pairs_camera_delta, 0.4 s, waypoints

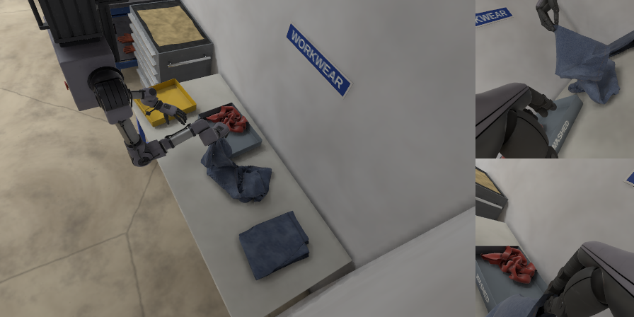R -104 -132 1629, -1 32 95, 48 -83 29, 0, tips 13 38 125, 21 50 125, 5 51 126, -11 47 122, -28 48 109. L -387 -224 1855, 27 62 74, -94 0 34, 96, tips 15 12 123, 26 -105 124, 5 -106 125, -16 -106 122, -40 -102 103. Base. Camera 2415, 16 -56 -81

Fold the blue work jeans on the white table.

R: position x=-32 y=+28 z=+46 rotation rx=-4.0 ry=-2.2 rz=+0.1 grip=+1 thumb thumb_x=+7 thumb_y=+39 thumb_z=-20 index index_x=-2 index_y=-23 index_z=-11 middle middle_x=+0 middle_y=-11 middle_z=-6 ring ring_x=+0 ring_y=+0 ring_z=+0 little little_x=+0 little_y=+0 little_z=+0 | L: position x=+0 y=+0 z=+0 thumb thumb_x=+0 thumb_y=+0 thumb_z=+0 | base forward=+0 left=+0 turn_left=+0.0
